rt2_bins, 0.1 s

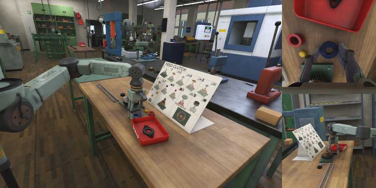R 738 45 880, 0 0 -100, -100 -6 0, 55. Base. Camera 406 -575 1304, 46 80 -39, 87 -49 4

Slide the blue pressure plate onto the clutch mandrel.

0 129 129 131 128 128 128 154 128 128 128
